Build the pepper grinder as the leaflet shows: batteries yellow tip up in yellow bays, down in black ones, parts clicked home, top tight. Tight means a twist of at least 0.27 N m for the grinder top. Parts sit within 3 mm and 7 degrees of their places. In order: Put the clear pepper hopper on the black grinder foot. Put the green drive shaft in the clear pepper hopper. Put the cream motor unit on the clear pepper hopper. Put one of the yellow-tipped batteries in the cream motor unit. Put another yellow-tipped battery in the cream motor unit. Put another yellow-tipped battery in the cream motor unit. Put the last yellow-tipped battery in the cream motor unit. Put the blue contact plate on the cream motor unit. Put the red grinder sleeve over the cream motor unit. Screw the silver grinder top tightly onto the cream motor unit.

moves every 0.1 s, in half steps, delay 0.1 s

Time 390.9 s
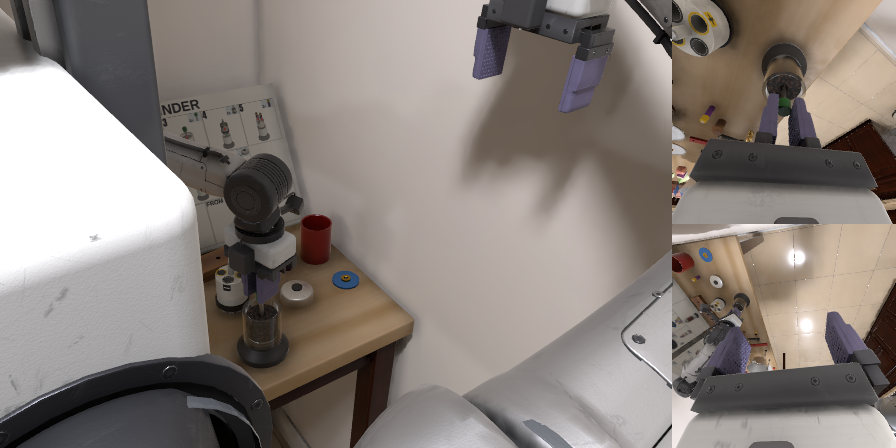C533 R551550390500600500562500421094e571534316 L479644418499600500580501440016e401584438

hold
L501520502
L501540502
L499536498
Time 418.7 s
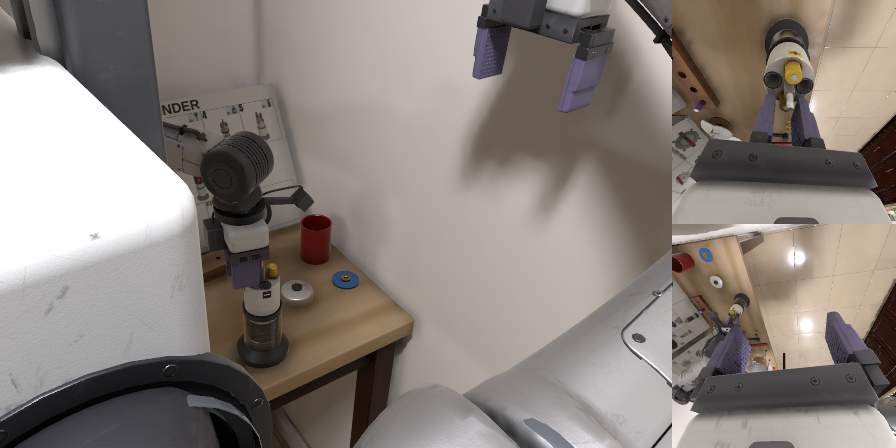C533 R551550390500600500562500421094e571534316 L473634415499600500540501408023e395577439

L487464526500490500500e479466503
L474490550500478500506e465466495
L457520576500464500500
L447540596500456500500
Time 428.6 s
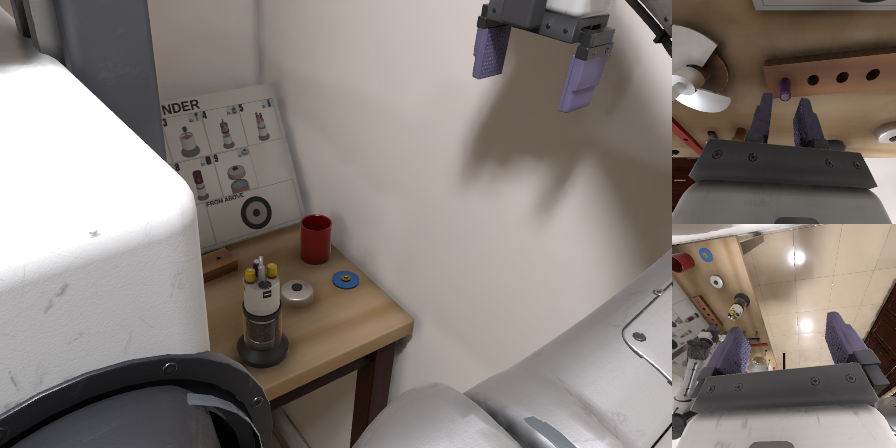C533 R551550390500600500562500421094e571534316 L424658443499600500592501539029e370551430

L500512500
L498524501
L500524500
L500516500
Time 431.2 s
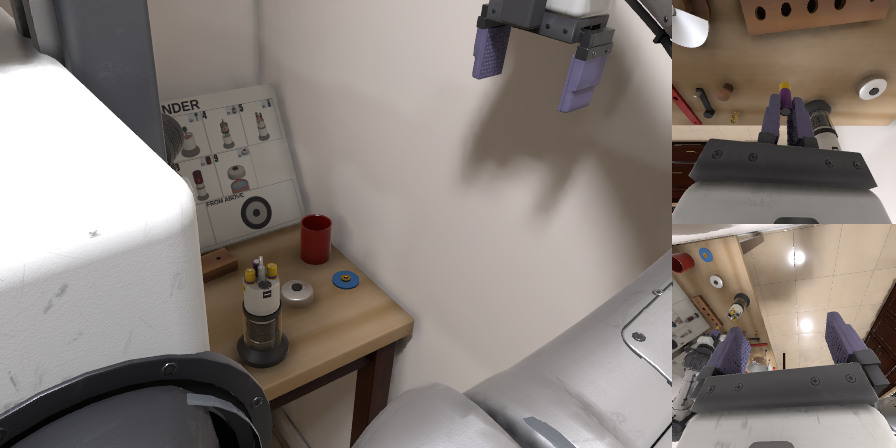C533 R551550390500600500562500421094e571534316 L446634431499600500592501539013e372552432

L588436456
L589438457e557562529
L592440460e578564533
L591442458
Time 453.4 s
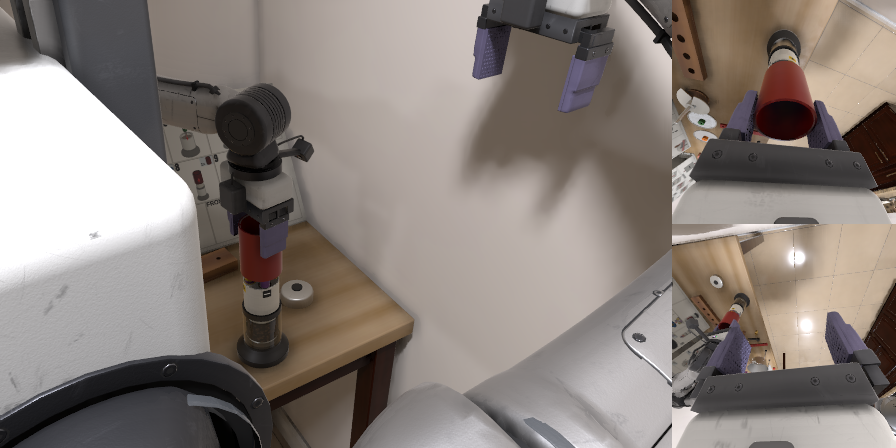C533 R551550390500600500562500421094e571534316 L479620417500600500568500427061e400572442

L500548500
L498546501
L498548501
L498548501
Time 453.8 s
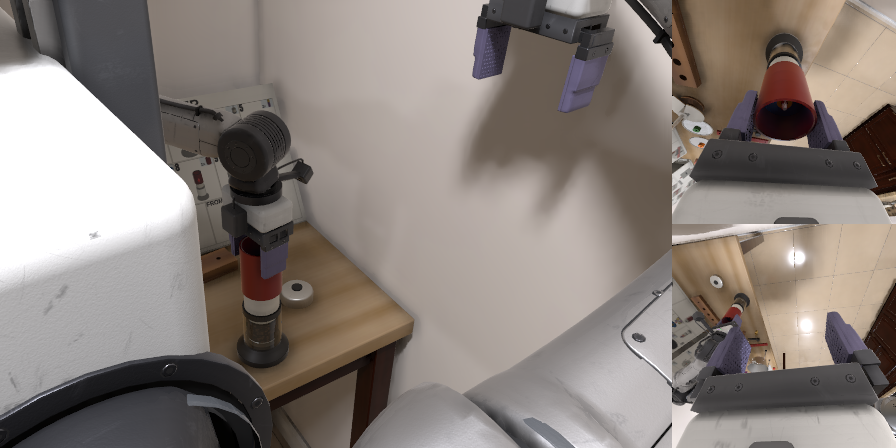C533 R551550390500600500562500421094e571534316 L478630417500600500569500427061e400575441

L499534498
L499518498
hold
L500502500
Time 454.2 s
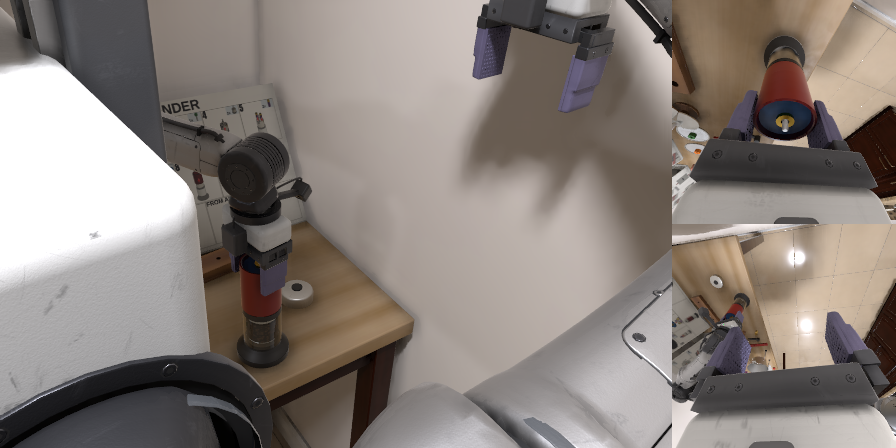C533 R551550390500600500562500421094e571534316 L478636417500600500568500427061e400578440

hold
hold
L500500500500500500514
L500500500500500500512
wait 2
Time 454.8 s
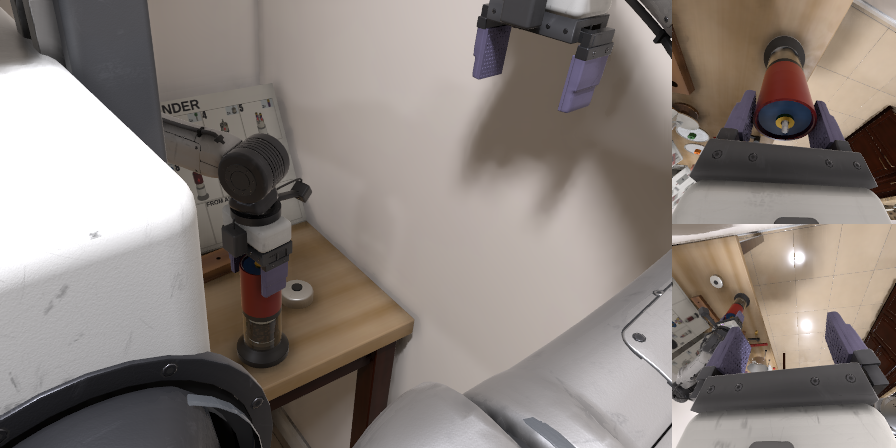C533 R551550390500600500562500421094e571534316 L478637417500600500568500427068e400578440

hold
hold
R499510505506502503486 L500492500
R497530515517508509500e514512485 L498480501
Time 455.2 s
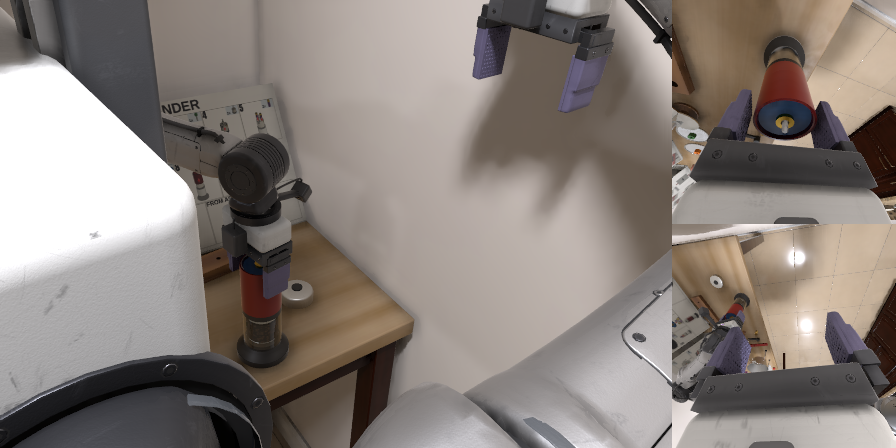C533 R551550390500600502561502421094e571535316 L478636417500600500568500427073e400578440

R493554520526514517500e527532470 L498468501
R486570520534518526500 L499462498500498500500
R475580517538520533500 L500464504500494500500
R467584508538522541500 L505474516500488500500
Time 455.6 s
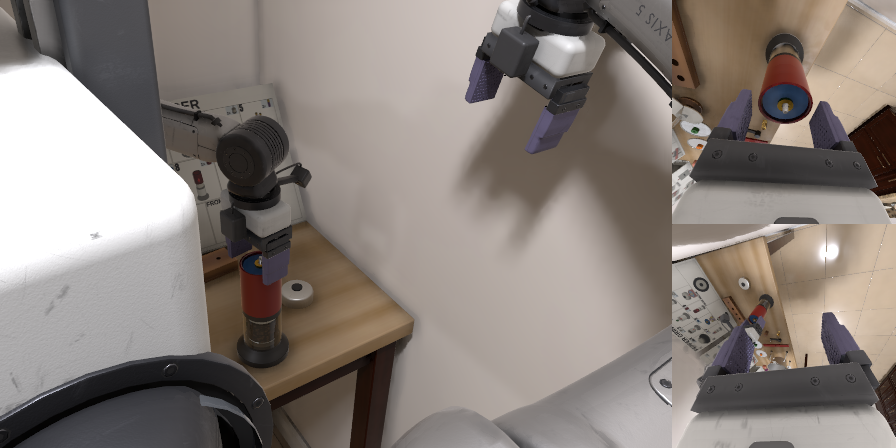C533 R549562394487597522551525418081e576542311 L478629417500600500569500428073e400576441

R458584495534522547500 L508484530500482500500
R449582481529520550500 L513494539500478500500
R440580473524518553500 L517504548500472500505
R434578467517518557500 L523514559500468500500
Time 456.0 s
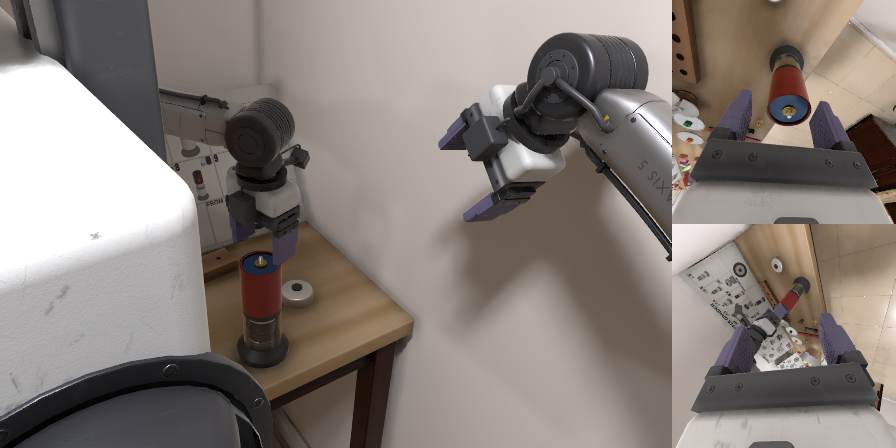C533 R539580392462580547523558422080e581567299 L480627424500600500579500439073e400574441

R430580467511516558500 L526522564500464500500e521506504
R425582475508514558500 L523528563500464500500
R421584488504516558500 L521534560500464500497
R422586502501518557500 L519542556500462500500
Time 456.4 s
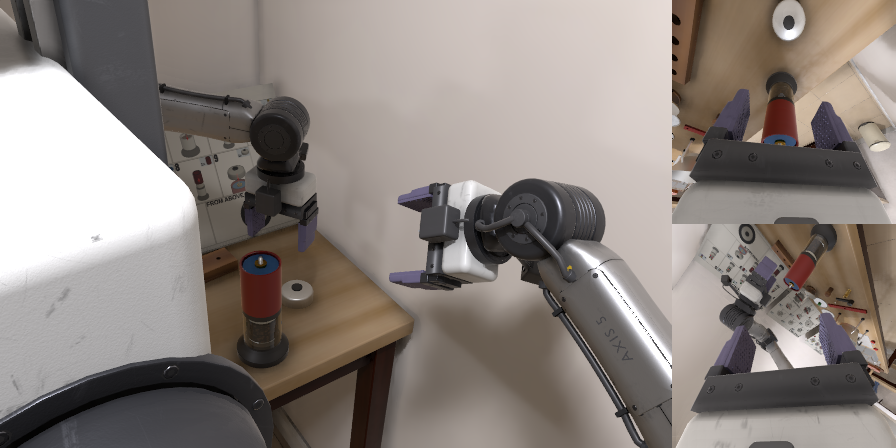C533 R521600387438550561481566427080e572600283 L486633439499600499594500465078e405577442

R425590514499522554500 L519550549502462499500
R428592524496526553500 L518556543502464499500
R433592528494528552500 L514562536500464500500
R439592531494532550500 L511568526500464500500
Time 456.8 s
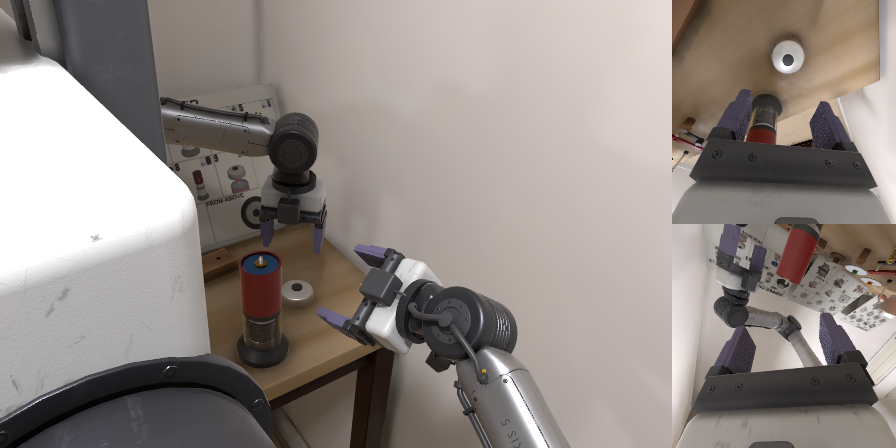C533 R506620391435525572444549433080e554621279 L491645449500600499600500492074e410583441

R444590528492536549500 L506568518502468499500
R447586524490540546500 L501564506503478501500
R452582517488540542500 L500556500500486500500
R457580506487536538500 L500548500
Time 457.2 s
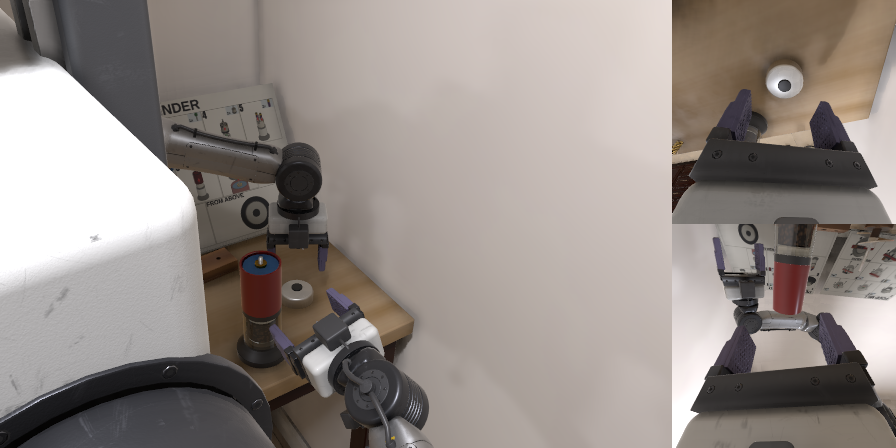C533 R495636396449511585418524448080e537633277 L491657451499600500600501509074e413588439

R465570500489532529500 L500538500
R473554497492526521500 L502530499
R483534498494516513500 L500518500
R493516500497506506500
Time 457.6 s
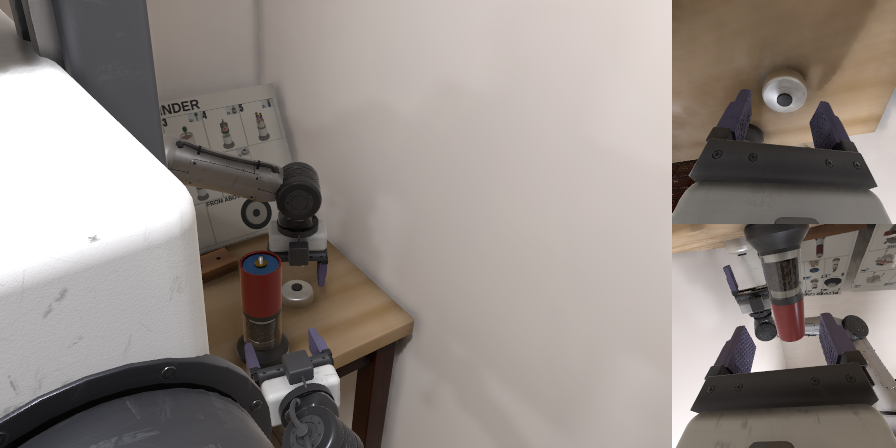C533 R488650396467509594406502466080e515641272 L491665451499600499599501511074e415592437

hold
L502500499
hold
hold
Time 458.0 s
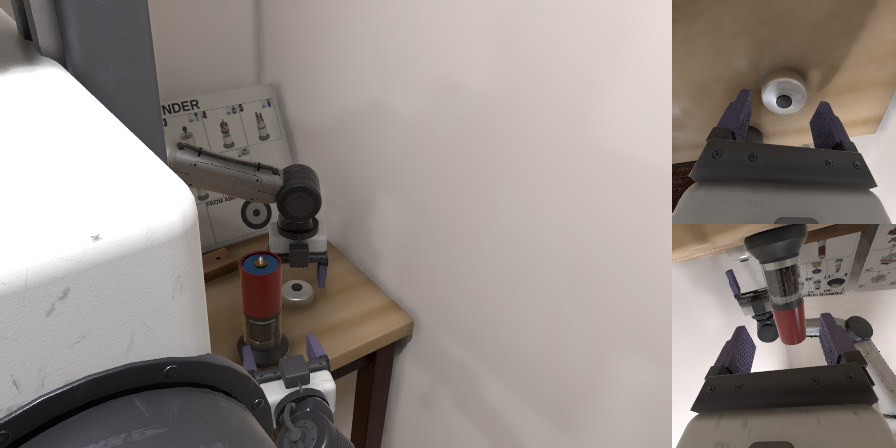C533 R488651396468509594405501467080e512642271 L491665451500600499599500511074e415593437

R500500500
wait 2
L500512500
L500524500e508504498
L500528500
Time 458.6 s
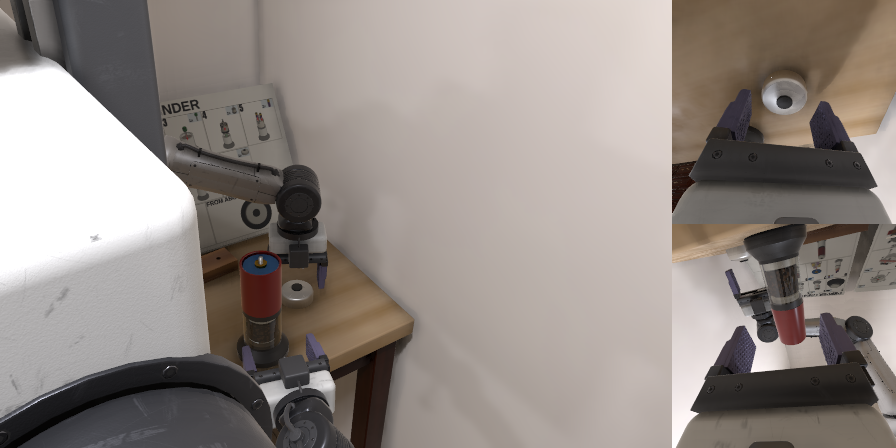C533 R488651396468509594405501467080e513641272 L491667451500600499599500511074e415593437

L499524503
L498522501
L500516500
L500508500502500499500
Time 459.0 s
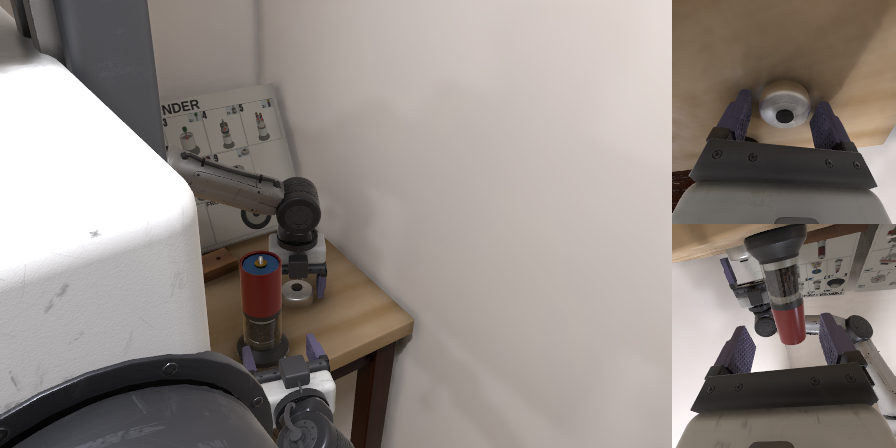C533 R488651396468509594405501467080e513641272 L491672451500600499599501511074e417595436

hold
hold
hold
L502500499500500500460
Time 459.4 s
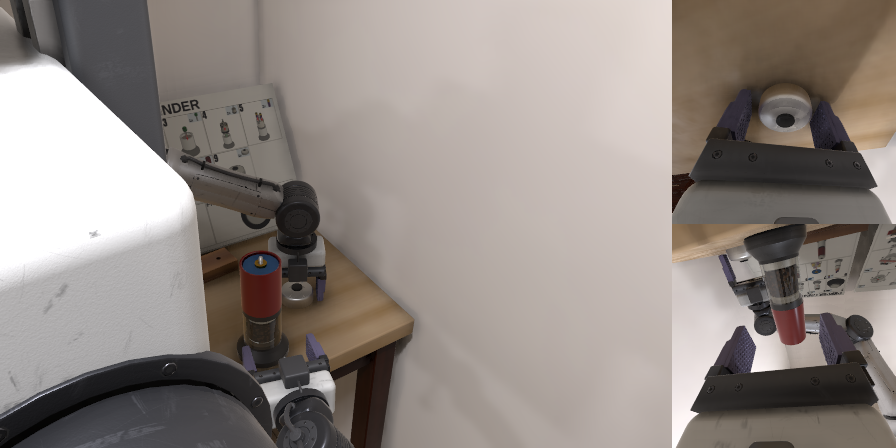C533 R488651396468509594405501467080e513641272 L491673451500600500599500511074e416595436

L500500500500500500460
L500500500500500500460
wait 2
L500500500500500500460
L500500500500500500490
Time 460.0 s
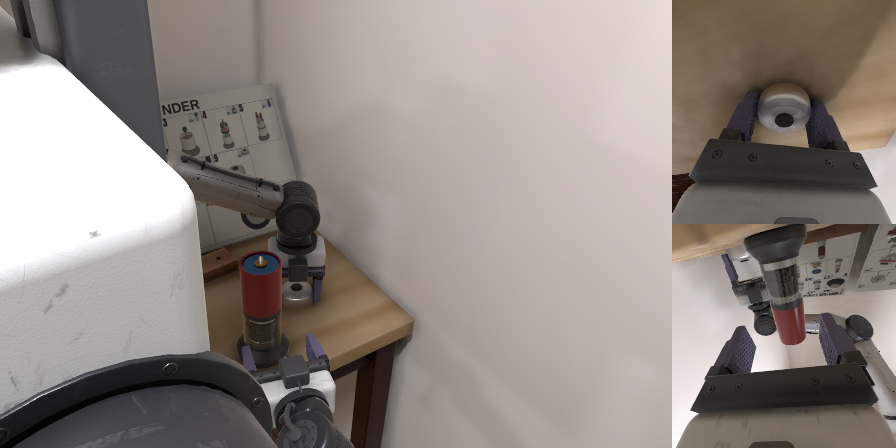C533 R488651396468509594405501467080e513641272 L491673451500600500599500511059e416595436

L500500500500500500490
L500500500500500500490
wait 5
R494504517 L503472501
R486506536 L503440498500496500500
R479508552 L502406499500482500500
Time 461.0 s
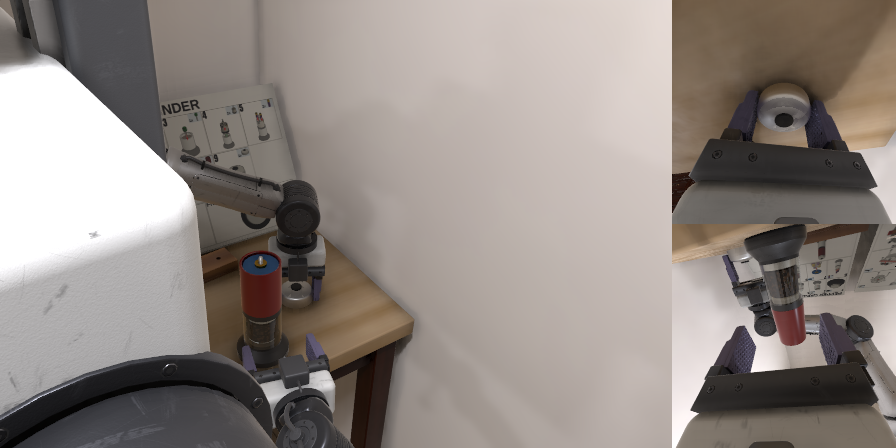C533 R487652398468509594405500467080e513641276 L492669451500600500599500511059e415593437

R477510555 L498388492498468501500
R478510557 L493380476498460501500
R476508558 L489380462500458500500e470452515
R478510557e547458588 L483388452500460500500e470454513
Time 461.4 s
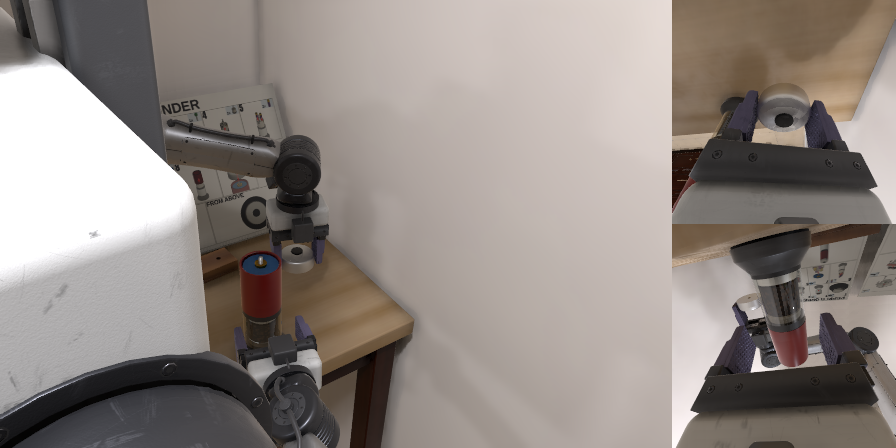C533 R482653409468508594405500467080e515638286 L491648448500600500595500531059e410586439

R482512552e545450589 L481396444498460501500e475462508
R488510539e525460566 L477408425498460501500
R491508524e504476539 L470420409498460501500
R494504510e498490517 L468448410498464501500
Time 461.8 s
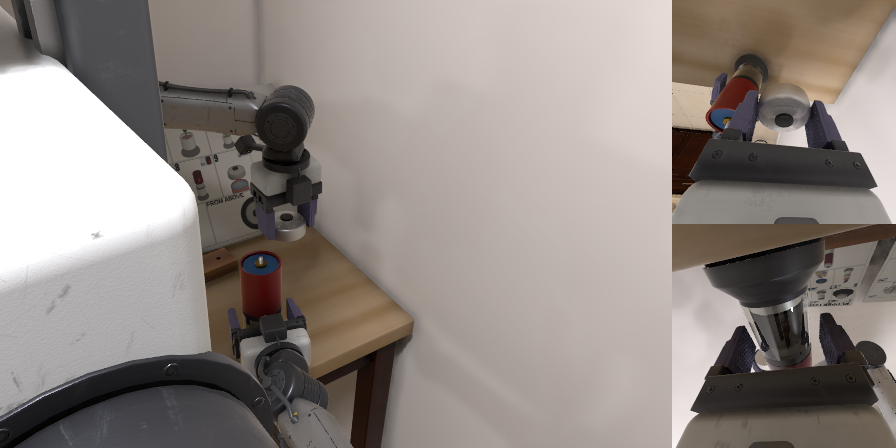C533 R479655420468508594405501468080e524629304 L487625436500600501582500558059e404578441

Re499498505 L473478426498470501500
Re500500500 L481510448498476501500
Re500500500 L488532468498482501500
Re500500500 L494528482498488501500
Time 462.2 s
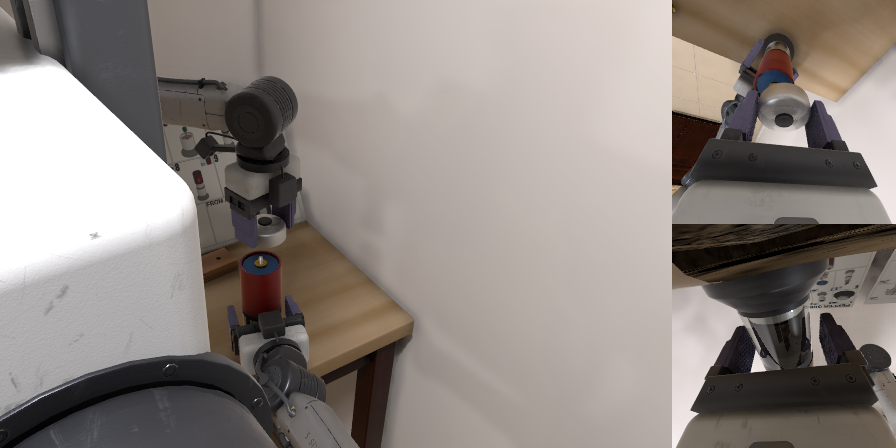C533 R478655421468509594405500467080e524627306 L481619421500600500566500575059e401576441

Re500500500 L499512494
Re500500500
Re500502500
Re500500500
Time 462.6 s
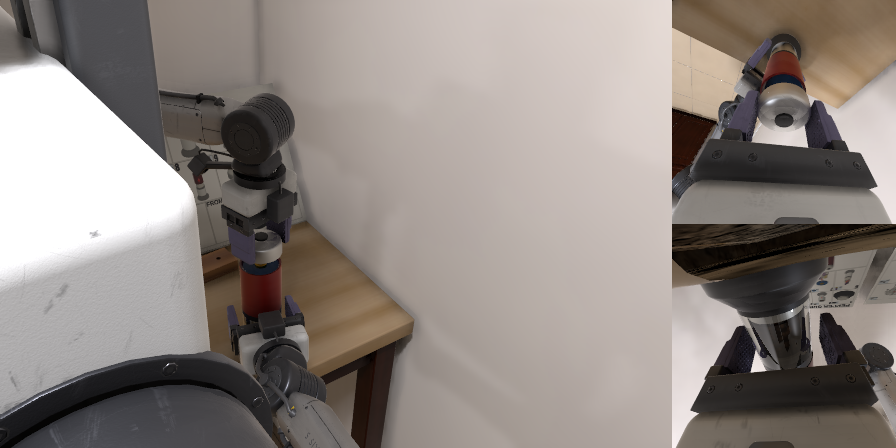C533 R478655421468509594405500467080e524627306 L480623419499600500562501578059e401578440

hold
hold
hold
R498500501500500500460
R498500501500500500460
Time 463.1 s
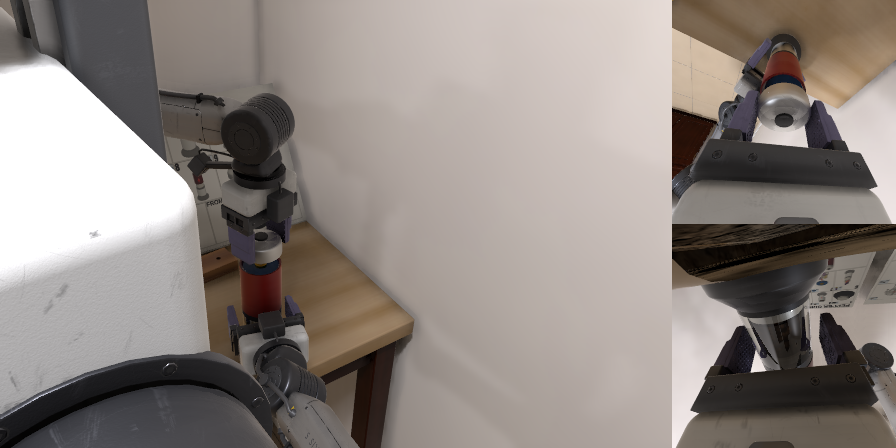C533 R478655421468509594405501467080e524627306 L480623419499600500562501578059e401578440

R500500500500500500460
hold
R500500500500500500460
R500500500500500500460
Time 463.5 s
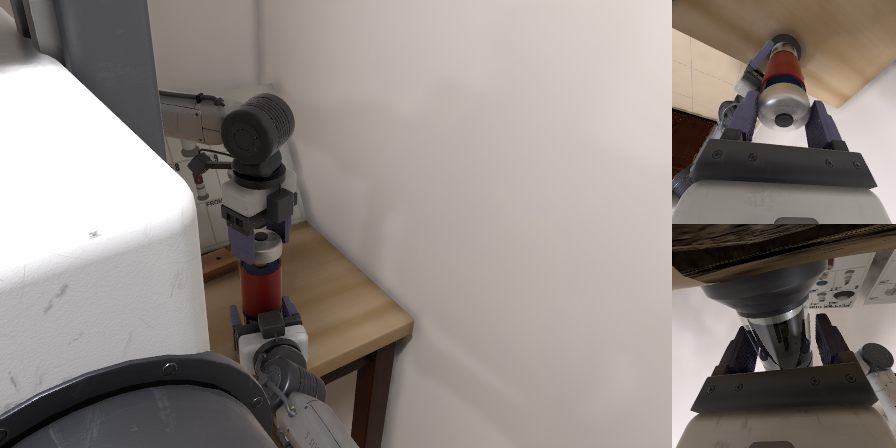C533 R478655421468509594405501467063e524627306 L480623419499600500562501578059e401578440

R500500500500500500490
R500500500500500500490
R500500500500500500490
hold
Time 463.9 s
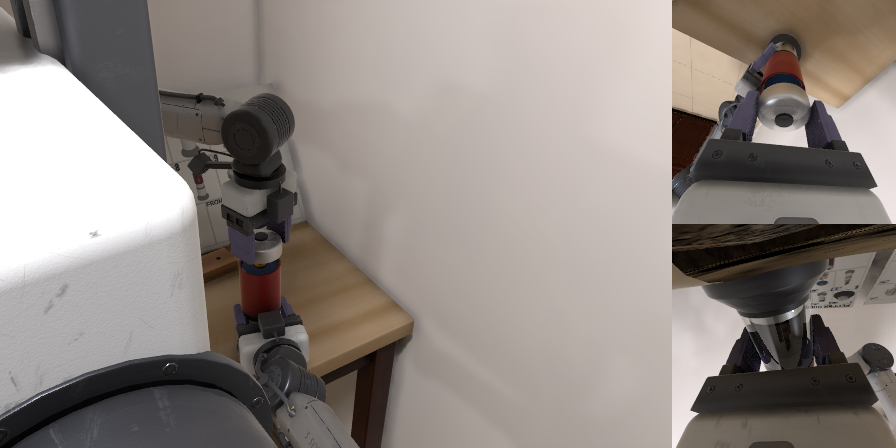C533 R478655421468509594405501468060e524627306 L480623419499600500562501578059e401578440

hold
hold
hold
R499504498
R497506499
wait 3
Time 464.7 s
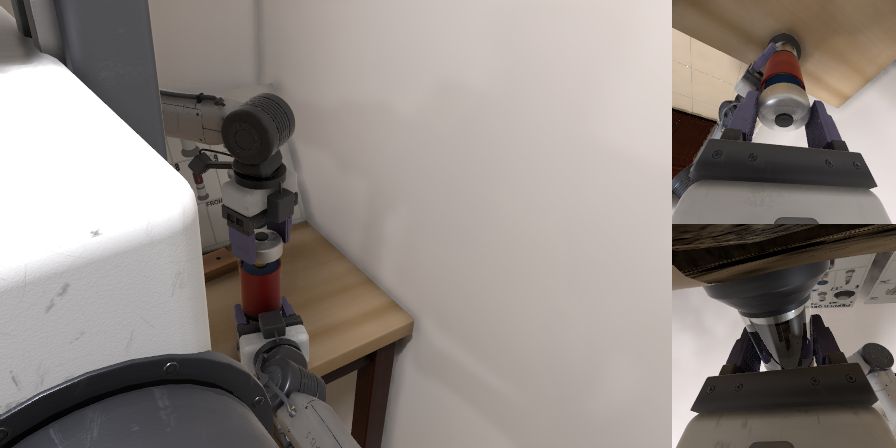C533 R478655421468508594405501468060e524627306 L480623419499600500562501578059e401578440

L497516499
L495528499
L495524499
L497512499
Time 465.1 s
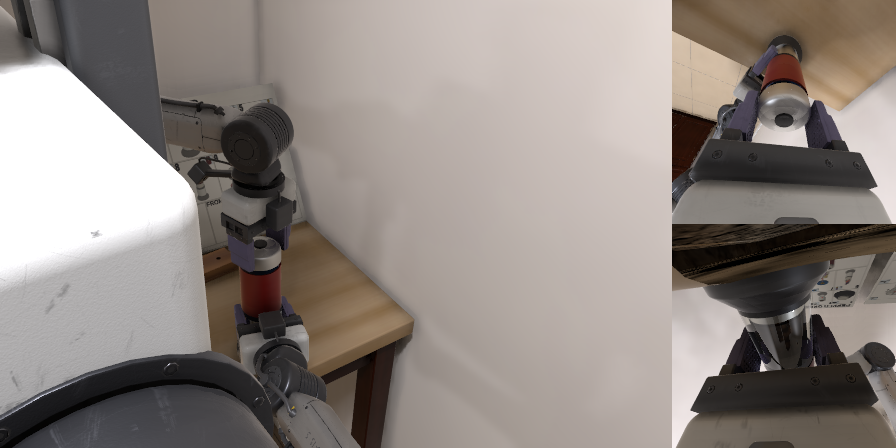C533 R478655421468508594405501468060e524627306 L480627419499600500562501578059e400579440

hold
L496504498500500500500
hold
hold
L499504498500526500500
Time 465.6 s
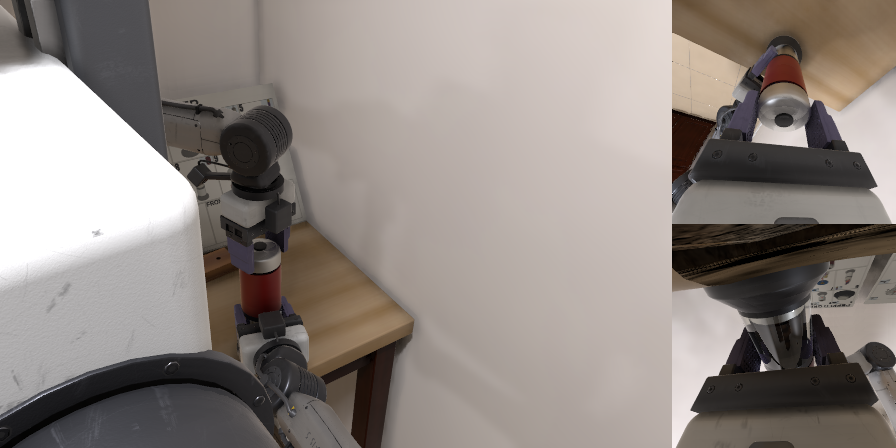C533 R478655421468508594405501468060e524627306 L480627419500600500562500578059e400579440

L499504498500554500500
L499504498500580500500
L499504498500600500500
L499504498500610500500
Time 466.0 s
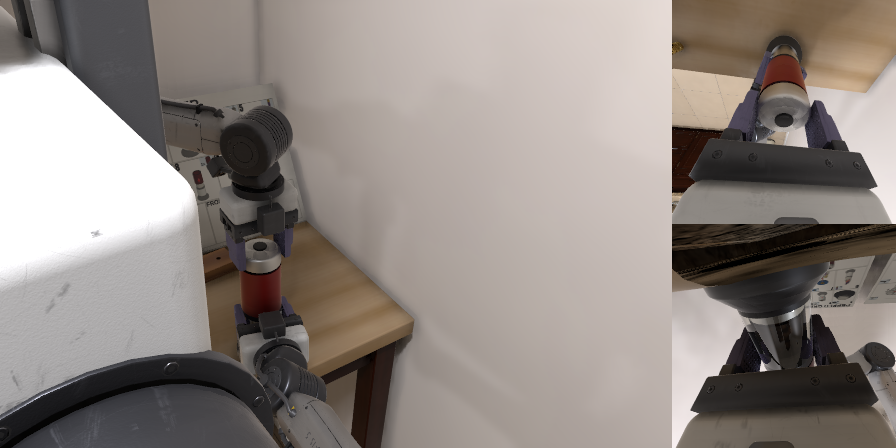C533 R478655421468508594405501468060e524627306 L480627418500600500594500534059e400578440

L499504498500612500500
L499506498500612500500
L499506498500612500500e505488504
Re501500502 L499506498500610500500
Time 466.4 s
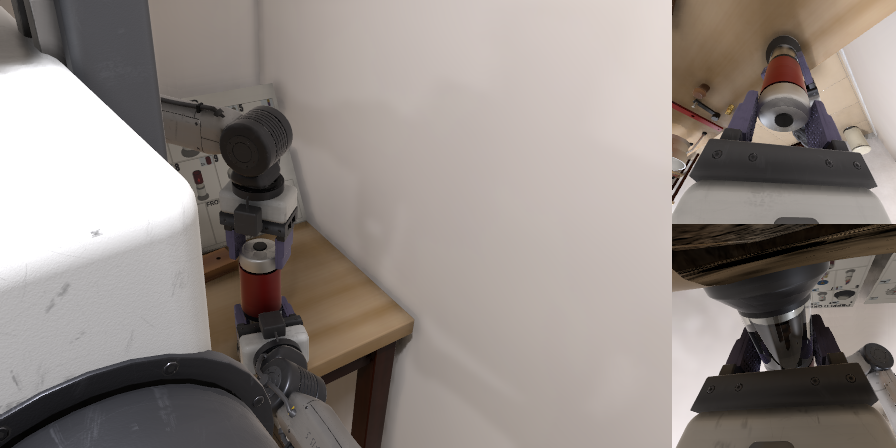C533 R478655421468508594405501468060e524627306 L479627418500600500593500463059e400577441

L499506498500610500500
L499506498500612500500
L499506498500612500500
L499506498500612500500
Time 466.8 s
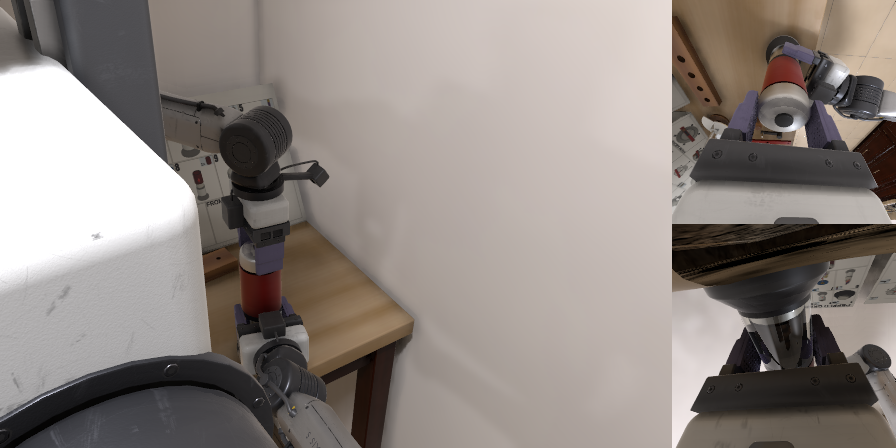C533 R478655421468508594405501468060e524627306 L479627418500600501536501407059e401574441

L499506498501612502500
L499506498501612502500
L499504498500610500500
L499504498500610500500e502488503
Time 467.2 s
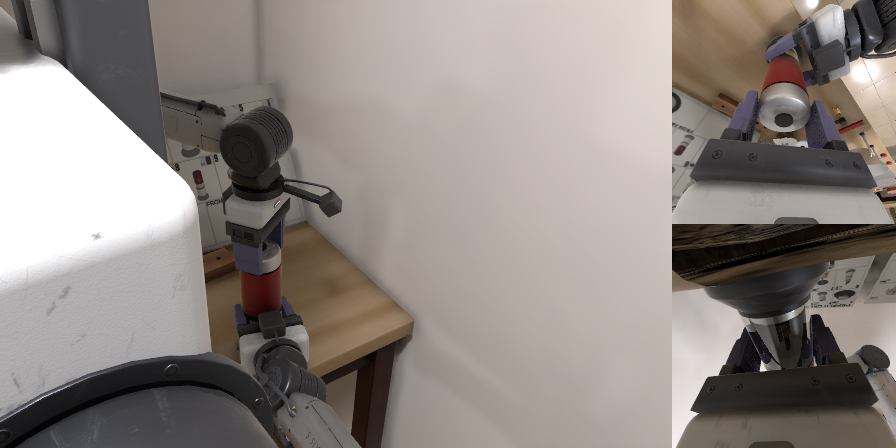C533 R478655421468508594405501468060e524627306 L479627418501600501447501415059e401573442

L499506498500612500500
L499506498500612500500
L499506498500612500500
L499506498500612500500
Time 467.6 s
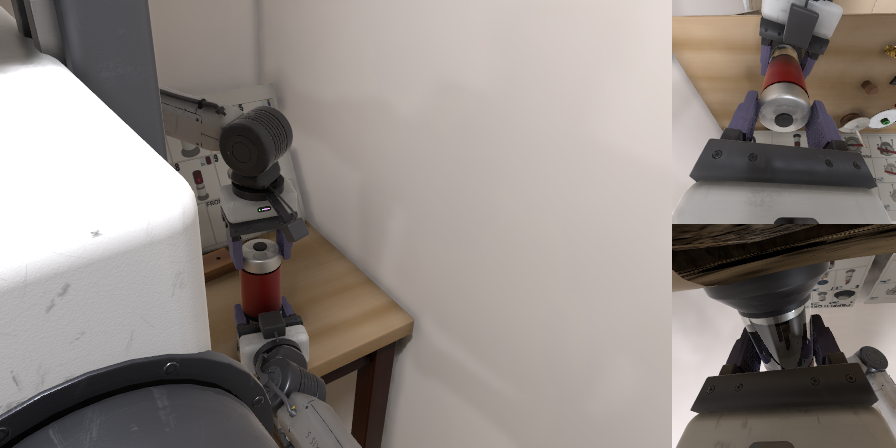C533 R478655421468508594405501468060e524627306 L479627419501600500402501482059e401571442

L499506498500612500500
L499506498500612500500
L499506498500612500500
L499506498500610500500e502490503
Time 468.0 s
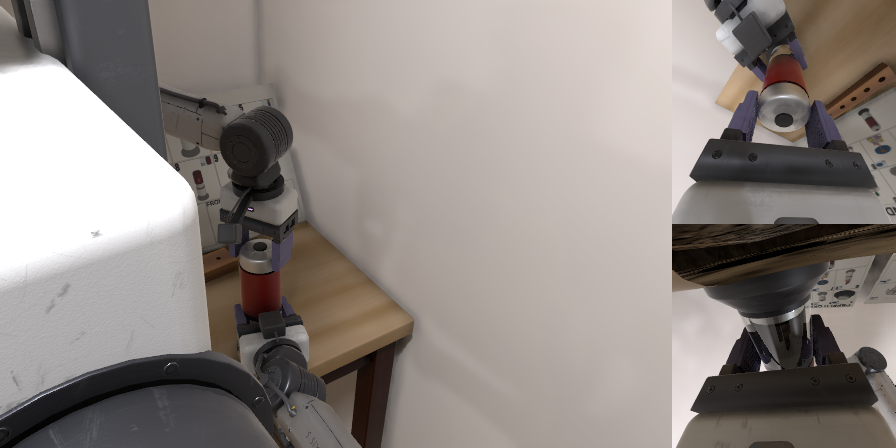C533 R478655421468508594405501468060e524627306 L479627419501600500420501560059e402570443

L499506498500610500500
L499506498500612500500
L501506497500608500500
L501506497500588500500
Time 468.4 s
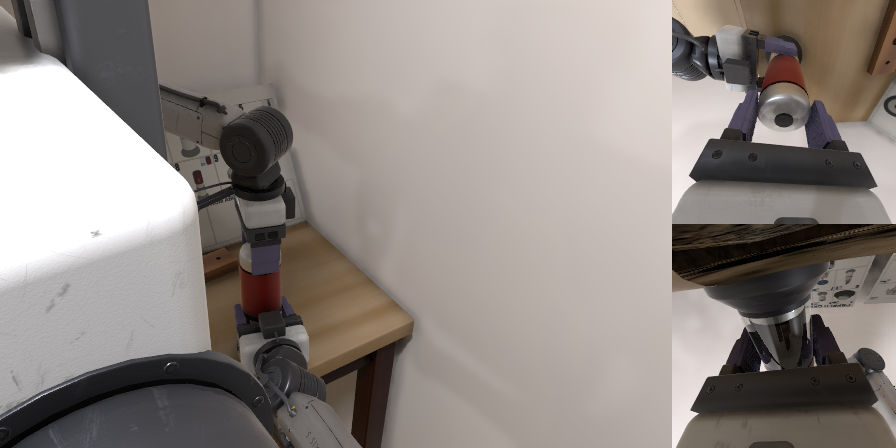C533 R478655421468508594405501468060e524627306 L479627419500600500479500598059e402568443

L499506498500564500515
L499506498500536500512
hold
hold
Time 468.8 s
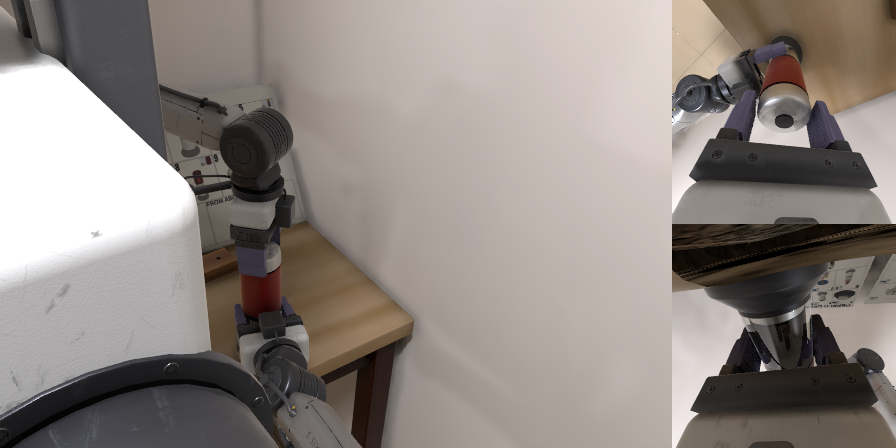C533 R478655421468508594405501468060e524627306 L480628419500600500518500598068e402568443

L499500498500496500500
L500498500500476500500
L500496500500450500500
L500498500500420500500
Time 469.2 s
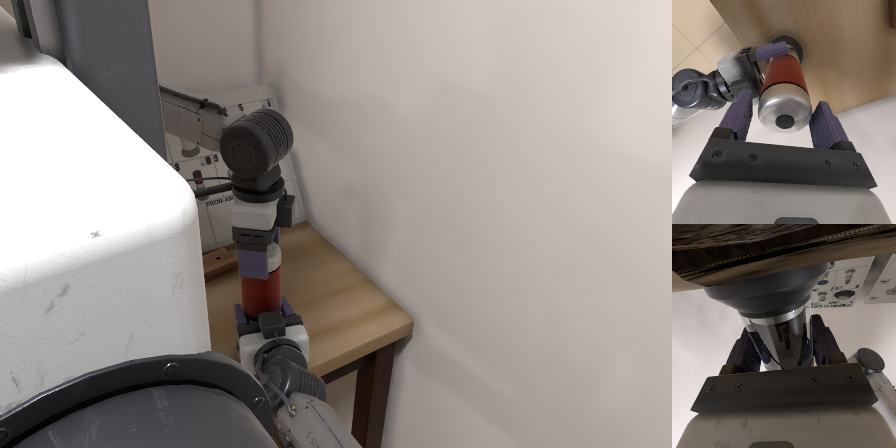C533 R478655421468508594405501468060e524627307 L480628419500600500506500600071e402568443

L500500500500400500500
L500500500500392500500e500500500
L498500501500390500500
L498500501500390500500
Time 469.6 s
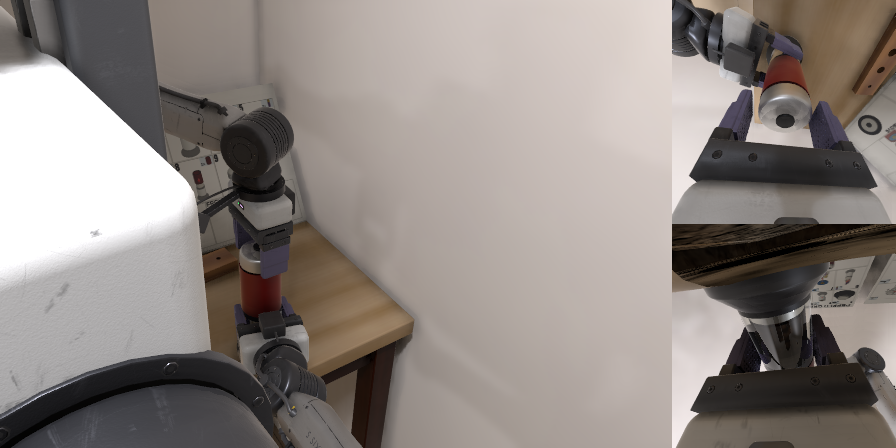C533 R478655421468508594405501468060e524627307 L479628419501600500437501578071e402569443

L499502498500390500500
L499500498500390500500
L499500498500390500500
L499500498500390500500
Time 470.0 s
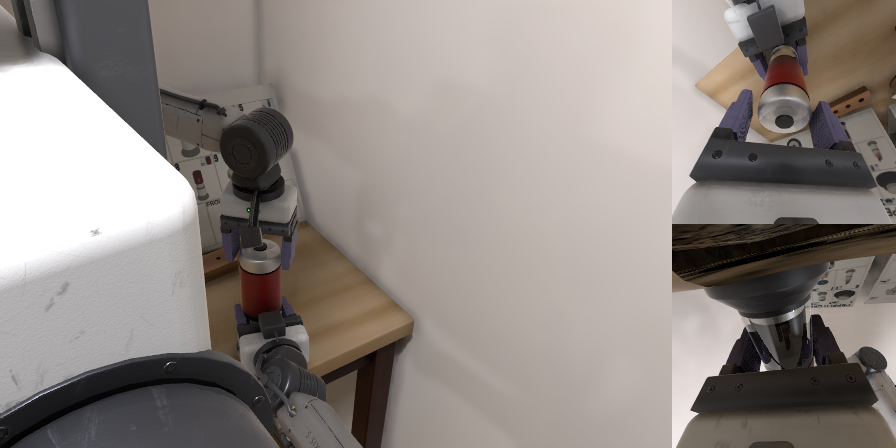C533 R478655421468508594405501468060e524626307 L479627419501600500400501506071e402570443

L499500498500390500500
L498500501500390500500e500500500
L498502501500390500500
L501500502500388500500
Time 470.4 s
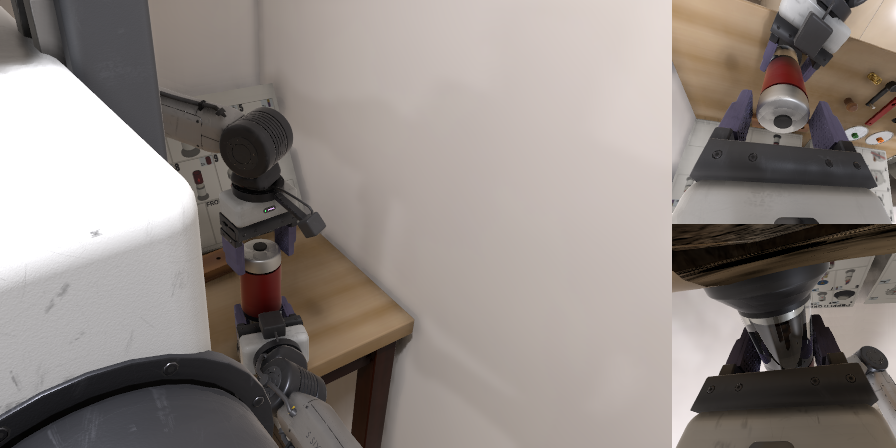C533 R478655421468508594405501468060e524627307 L479628418500600501435501424071e401572442

L500500500500388500500
L498500501500390500500
L497502499500390500500
L499502498500390500500
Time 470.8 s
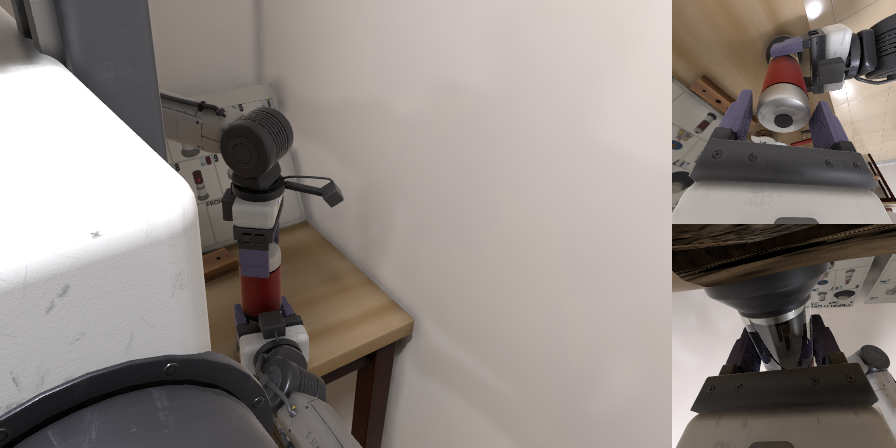C533 R478655421468508594405501468060e524627307 L479628418500600501513501401071e401574442

L499500498500392500500
L499500498499390498500e497502499
L499502498499390498500
L498500501500390500500
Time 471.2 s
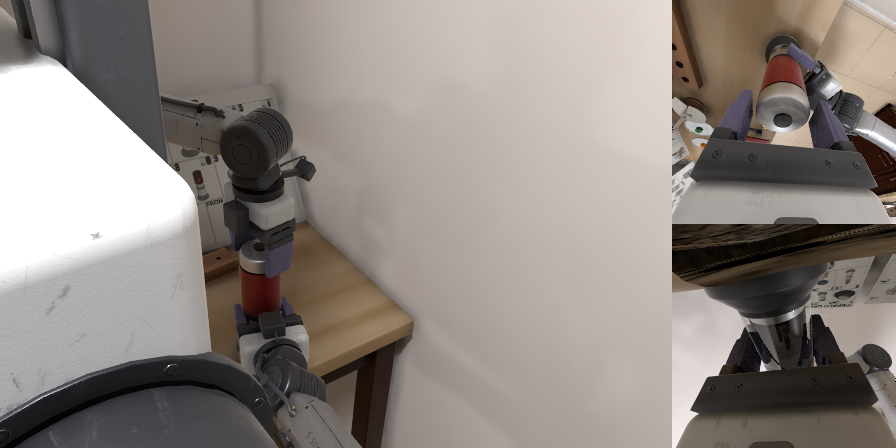C533 R478655421468508594405501468060e524627307 L479628418500600501575500434071e401575441

L498500501498394501500
L500500500500412500500
L499502498500438500460
L501500497500466500460
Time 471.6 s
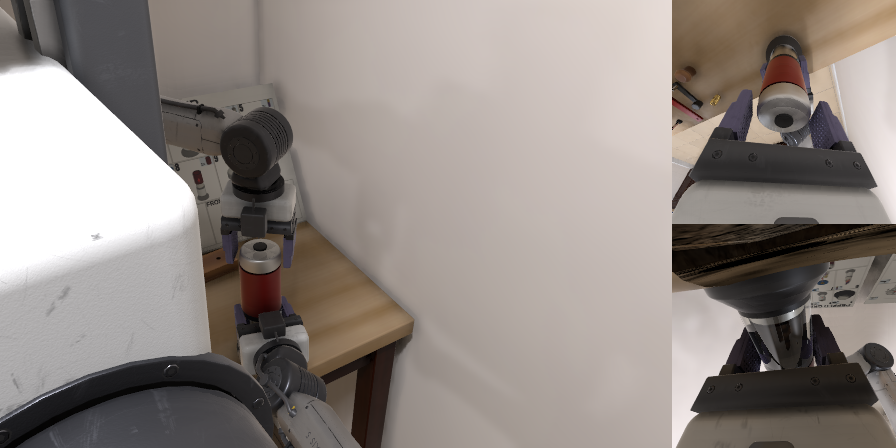C533 R478655421468508594405501468060e524627306 L480628418500600500600500499071e401577441

L499500498500488500460
hold
L498500501500502500460
L500500500500502500490
